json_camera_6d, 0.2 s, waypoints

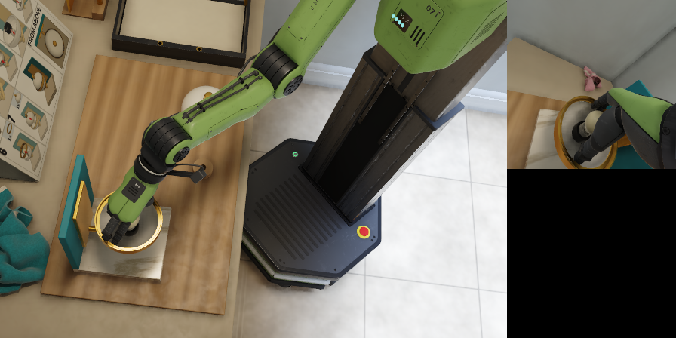R -251 99 1239, -24 36 90, -58 70 -42, 88, tips 16 2 127, 24 106 124, 6 105 125, -10 40 66. Base. Camera 1357, 15 -40 -90
{"arm": {"position": [-0.251, 0.099, 1.239], "rotation": [0.781, 0.624, -0.041, -0.579, 0.696, -0.424], "gripper": 0.088, "thumb": [0.016, 0.002, 0.127], "index": [0.024, 0.106, 0.124], "middle": [0.006, 0.105, 0.125], "ring": [-0.010, 0.040, 0.066]}, "base": [0.000, 0.000, 0.000]}

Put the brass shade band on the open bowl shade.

{"arm": {"position": [-0.251, 0.099, 1.240], "rotation": [0.783, 0.621, -0.043, -0.578, 0.700, -0.420], "gripper": 0.096, "thumb": [0.016, -0.011, 0.123], "index": [0.024, 0.103, 0.124], "middle": [0.006, 0.108, 0.124], "ring": [-0.010, 0.040, 0.067]}, "base": [0.000, 0.000, 0.000]}
